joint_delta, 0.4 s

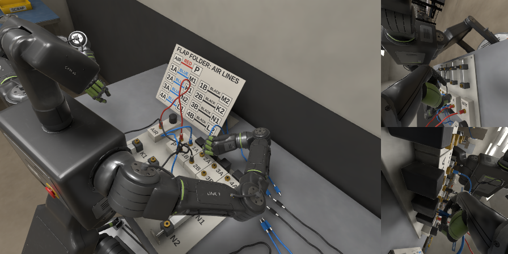R joints 54 41 -58 66 132 -99 -172, 460 -148 77, 15 89 -43, -99 17 0, 1, tips 17 35 106, 19 57 108, 6 45 63, -11 43 56, -22 42 51. L joints 89 87 -83 122 -38 82 52, 292 237 211, 31 -53 -79, 86 50 0, 13, tips 15 -27 124, 15 -67 125, 6 -44 74, -10 -41 66, -21 -39 60. Torso joints 418. Base. Camera -120 -462 826, 58 40 -71, 61 -79 6

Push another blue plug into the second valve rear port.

R417501612547490472493499t503512495i502487492m500500499r500500500l500500500 L500501500500500500499499t500500500i500500500m500500500r500500499l500500500 B500500500
